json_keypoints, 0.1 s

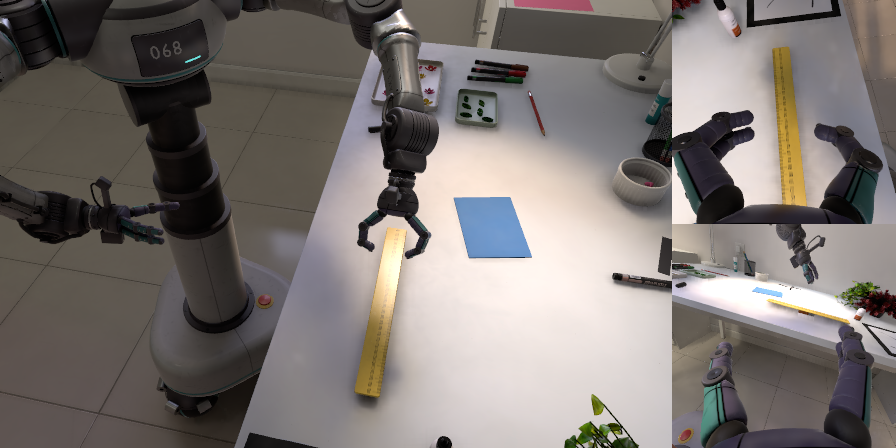R 255 -108 90, 53 84 -7, 82 -50 28, 83, tips 0 -50 96, 8 49 97, -8 49 97. L 512 126 109, 48 -49 -73, -80 -59 -12, 45, tips 0 29 84, 8 -27 85, -8 -27 85. Camera 884 -207 664, -59 39 -71, 55 84 0
{"right": {"points": [191.0, -209.1, 98.6, 212.6, -82.3, 75.9, 297.4, -133.6, 104.6], "thumb": [0.0, -49.8, 96.1], "index": [7.6, 49.0, 96.9], "middle": [-7.6, 49.0, 96.9]}, "left": {"points": [455.0, 184.3, 196.6, 486.3, 106.3, 105.0, 537.8, 144.8, 112.8], "thumb": [0.0, 28.8, 84.4], "index": [7.6, -27.3, 85.1], "middle": [-7.6, -27.3, 85.1]}}

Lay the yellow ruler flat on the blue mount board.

{"right": {"points": [191.1, -208.9, 81.7, 212.8, -82.2, 58.9, 297.6, -133.5, 87.7]}, "left": {"points": [455.0, 183.9, 179.4, 486.2, 105.8, 87.8, 538.0, 144.5, 95.6], "thumb": [0.0, 29.4, 84.7], "index": [7.6, -27.3, 85.0], "middle": [-7.6, -27.3, 85.0]}}
